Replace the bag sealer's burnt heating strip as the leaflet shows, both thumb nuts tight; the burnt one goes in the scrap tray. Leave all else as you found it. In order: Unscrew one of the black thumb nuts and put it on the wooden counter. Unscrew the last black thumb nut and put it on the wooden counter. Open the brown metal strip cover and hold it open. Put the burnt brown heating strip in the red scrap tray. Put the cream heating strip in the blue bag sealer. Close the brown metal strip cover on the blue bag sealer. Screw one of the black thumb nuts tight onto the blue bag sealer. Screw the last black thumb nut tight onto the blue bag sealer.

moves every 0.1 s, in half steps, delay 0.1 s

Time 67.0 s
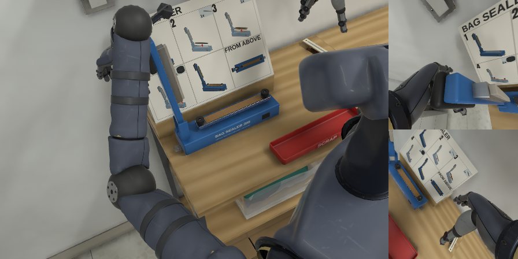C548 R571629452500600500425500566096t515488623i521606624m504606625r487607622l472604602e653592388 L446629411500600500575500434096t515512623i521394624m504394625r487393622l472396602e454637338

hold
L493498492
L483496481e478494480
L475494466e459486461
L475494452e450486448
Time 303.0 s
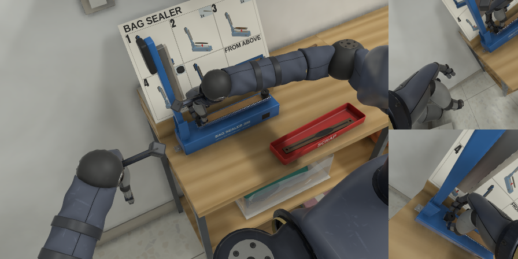C548 R484679422501600500437500578028t514525624i524568625m507567625r490541561l478540555e581632416 L443656353500600500541500409070t515495624i524411625m507411625r490460566l479461560e433625254

R502500499501406502500t501502500i500499500m500501500
R500498500501426502500t501506499i500497499m500498499r500500503l500500503e528506507
R498500501499474503500t500504500i500496500m500496500r500500502l500500501
R498500501498528501500t500504499i500498499m500498500r500499500
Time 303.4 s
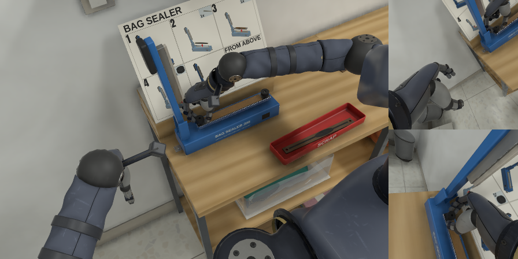C548 R484679422501600501404500528023t515529624i524566625m507566624r490541565l479539559e587632417 L443656353500600500541500409070t515495624i524411625m507411625r490460566l479461560e433625254

R499500498500568500500t501508498i499497499m499497499r500500498l500501498e478506493
R499500498500594500500t502510498i499496499r500500497l501500497
R497500499500608500500t503510498m500497499r500500497l501501497
R497500499500612500500t502509498r500500498
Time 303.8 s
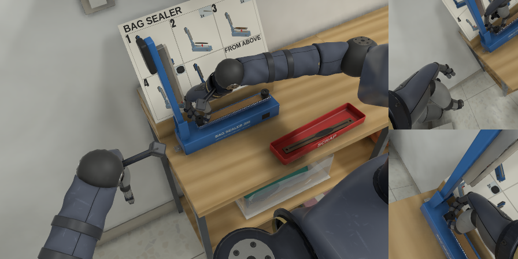C548 R484679421500600500425501566020t514530624i524565625m506564624r490540564l479539558e583633416 L443656353500600500541500409070t515495624i524411625m507411625r490460566l479461560e433625254

R496500501502598499500t501504499i500499499m500499500r500500499l500501500
R496500501502574499500t501500500i500501500m500501500r500500501l499500501e435494466
R498500501502528499500t501499500i500503500m500502500r500500502
R498500501500474500500t502498500i500504500m500504500
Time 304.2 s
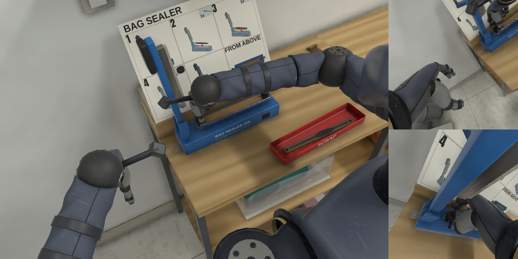C548 R483679421500600500489500599021t512528624i524565625m506564624r490540563l478540557e567632409 L443656353500600500541500409070t515495624i524411625m507411625r490460566l479461560e433626254

R501500502499430498500l500500501
R503500501499404498500t501501500i500499500m499500500
R504500501500394500500m500499500e580502534
R503500501499394503500t501501500i500501501m500501501r500500502l501499502
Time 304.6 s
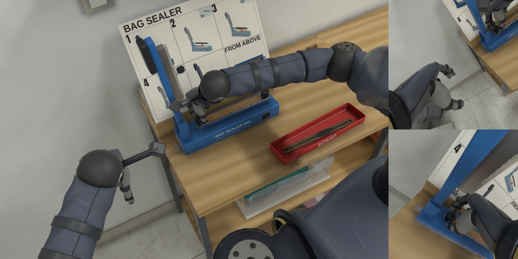C548 R483679421501600500438501579026t514526624i524567625m506567624r490540564l478540558e581633415 L443656353500600500541500409070t515495624i524411625m507411625r490460566l479461560e433625254

R503500501499406503500i500497501m501497501e548496517
R501500502499424503500t501505499i500499500m500499500r500500501l501500501
R499496503501452502500t501510498i500496499m500497499r500500498l500501498
R500498500500480500500t501513497i499495498m500496498r500500497l501500497
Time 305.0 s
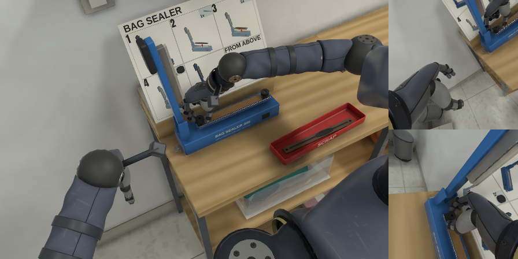C548 R484679422500600500404500527022t515529624i524566626m506565625r490540566l479539559e587633417 L443656353500600500541500409070t515495624i524411625m507411625r490460566l479461560e433626254

Rr500500497l501500497
Rr500500497l501500498
Ri499494498r500500497l500500498
Rr500500497l500500498
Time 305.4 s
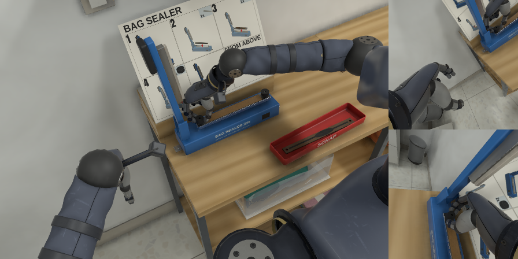C548 R484679422500600500402500522019t515530624i523566625m506564624r490540562l479539556e587634417 L443656353500600500541500409070t515495624i524411625m507411625r490460566l479461560e433626254

R500500500498502501500r500500497l500500498
R500500500500516500500i500495499l500501498
R499502498500538500500r500501497l500501498
R499502498500568500500e478510493
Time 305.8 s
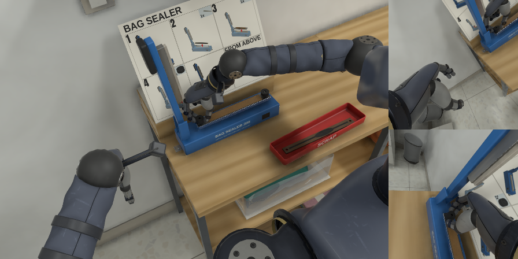C548 R484679422500600500407500535019t514531624i524565625m506564624r490540559l479540553e587633417 L443656353500600500541500409070t515495624i524411625m507411625r490460566l479461560e433626254

R499502498500594500500l500501498
R497502499500606500500t503510497r499501499
R496502499502608499500t503508498i499497499
R496502501502602499500t501503500i500499500m500499500r500501500l500500501
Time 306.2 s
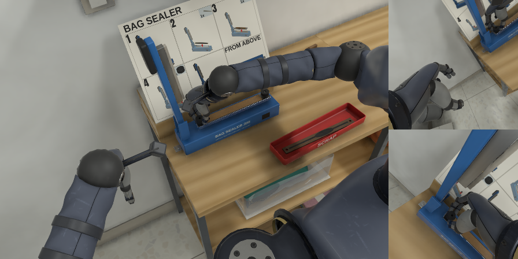C548 R484679421500600499455500589019t512530624i524564625m506563624r490541557l478541551e575634413 L443656353500600500541500409070t515495624i524411625m507411625r490460566l479461560e433625254

R498500501501582497500t501500500i500502500m500501500r501499501l500499501e430486463
R498500501501524497500t501499500i500503500m500503500
R498502501500464500500t502498500i500505500m500504500
R503502503500424500500t502498500i500503500m500503500e562498533
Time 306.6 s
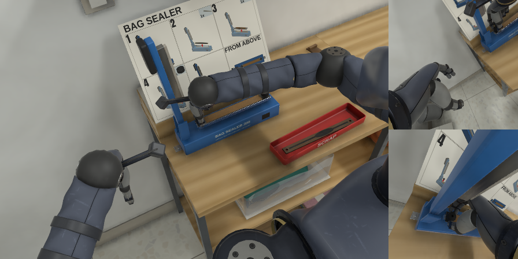C548 R483679421500600500480500598023t511528624i524566625m506565624r491540558l478540552e568633409 L443656353500600500541500409070t515495624i524411625m507411625r490460566l479461560e433626254

R505500502500402500500t502501500i500499500m500499500
R503500501500392500500i500498500m500499500
R502500499500394500500t502504500m500499501r499500508l501499507e559498522
R502500499500412500500i500497500m500497501
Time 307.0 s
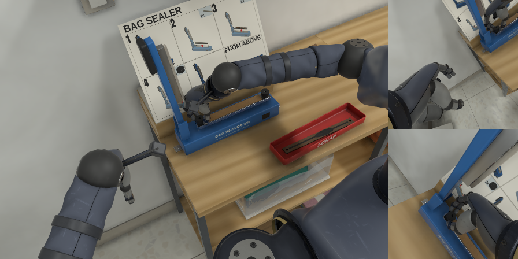C548 R483680421501600500415501552024t514528624i524567625m506566624r491540559l478540553e585633417 L443656353500600500541500409070t515495624i524411625m507411625r490460566l479461560e433625254

R501498502499434503500i499500500m500500501
R501500502499484503500t501507498i499498500m500499499r500501501l500500501e505498502
R501500502498536501500t500511497i499497499m500498498r500500497l500500497
R499498498500574500500m500497498l501500497e474498492
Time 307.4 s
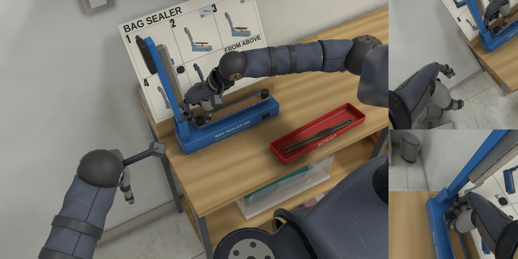C548 R484679421500600500406500534021t516530624i523566625m506565625r490541565l479539559e587633417 L443656353500600500541500409070t515495624i524411625m507411625r490460566l479461560e433625254

R497498499500596500500t500511497i500495499m500496499r500500497
R496498501500606500500r500500497l501501498
R496498501502608499500t502508498m500497499l500500498e418490465
R498498501502596499500t501504499i499499500m500499500r500500499l500500499
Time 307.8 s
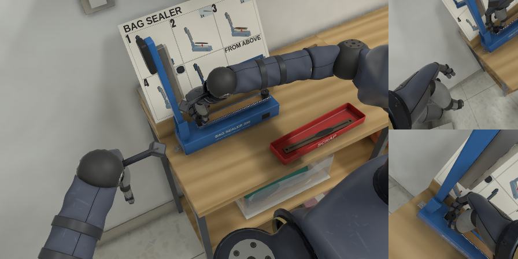C548 R484679421500600499459501591019t513530624i524564625m507564624r490540561l479540555e574632412 L443656353500600500541500409070t515495624i524411625m507411625r490460566l479461560e433625254

R498498501502574499500t501500500i500502500m500501500r500500502l500499501
R498498501502524499500t501499500i500503500m500503500r500500502
R500498500500470500500t501498500i500505500m500504500
R503500501500428500500i500503500e562494533
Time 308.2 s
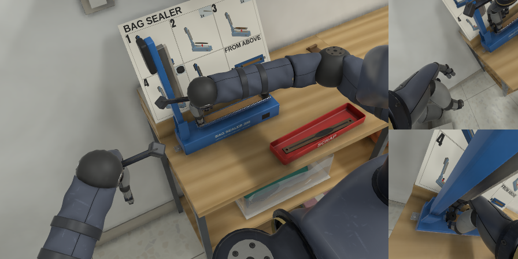C548 R483679421500600500478500597024t513528624i524567625m507567624r490540562l479539556e569632410 L443656353500600500541500409070t515495624i524411625m507411625r490460566l479461560e433625254

R503500503500402500500t501501500i500499500m500499500
R503498501500394500500i500497500
R502500499500394500500t502500500i500500501m500500501r500500504l500500504e561502523
R501500502500408500500i500496500m500497501
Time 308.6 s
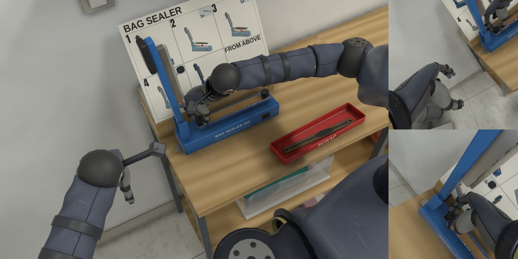C548 R483679421501600500417501555024t514528624i524567625m507567625r490540563l479539557e584632416 L443656353500600500541500409070t515495624i524411625m507411625r490460566l479461560e433625254

R501498504499428503500t501504499i500499500m499500500r500500503e526504508
R501500502499474503500t501509498i499497499m500497499r500501499l500501499
R501500502498528501500t501513497i499496499m500496498r500500497l501500497
R499500498500568500500t500510498i499497499m500497499e478508493
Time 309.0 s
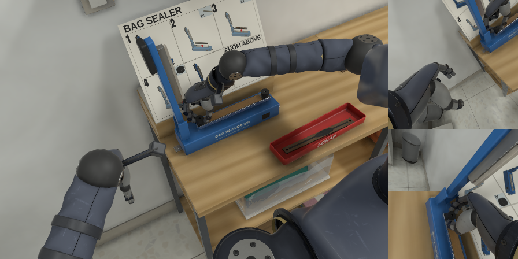C548 R484679421500600500407501537020t515530624i523565625m506565624r490541564l479539558e587632417 L443656353500600500541500409070t515495624i524411625m507411625r490460566l479461560e433625254

R497500499500596500500i500496499r500500497l501501497
R498500501500610500500t502509498i499495499m500497499r500500497l501500497
R498500501502612499500t502509498l500500498
R498500501502596499500t501504499i500499500m500499500r500499500l500499500
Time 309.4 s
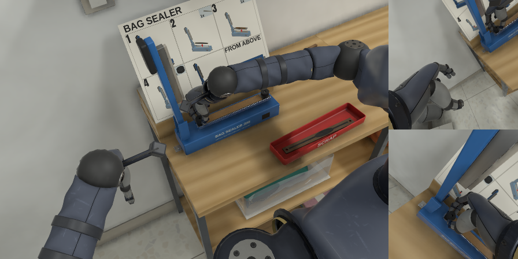C548 R484679421500600499458501591019t514530624i523565625m506564624r491540561l480539555e574633413 L443656353500600500541500409070t515495624i524411625m507411625r490460566l479461560e433625254

R498500501502576499500t500500499i500501500m500501500r500500502l500500502
R498500501502530499500t501499500i500503500m500502500e476494485
R499500503502474499500t501498500i500504500m500504500
R501500502500432500500t501498500
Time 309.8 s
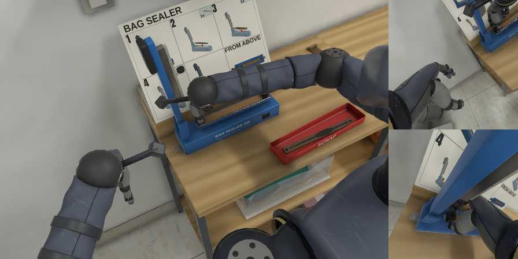C548 R483679421500600500478500598024t513528624i523567625m506566624r491540563l479539557e569633410 L443656353500600500541500409070t515495624i524411625m507411625r490460566l479461560e433625254

R504500501499406498500t501501500i500499500m499500500
R504500501500394500500i500498500m500498500e580506534
R503502501498392501500t501501500i500500501m500501501r500500502l500500502e566498526
R501500502498406501500t501503500i500496500m501497501r499500503l500500503
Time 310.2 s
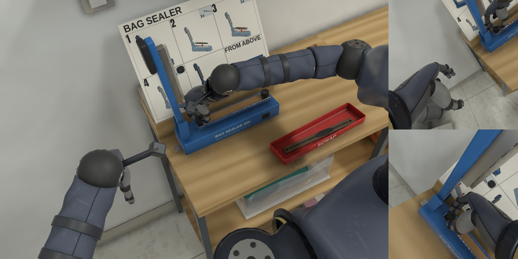C548 R484680421501600500418501557024t514528624i524567625m506566625r491540563l479539557e584633416 L443656353500600500541500409070t515495624i524411625m507411625r490460566l479461560e433625254

R501498502499424503500t501504499i500498499m500499500l500500502e526504508
R500498500499452503500t501508499i500496499m500496499r500500499l500500499
R501498502501480502500t501511497i499496498m500496498r500500497l500500497
Rl501500497
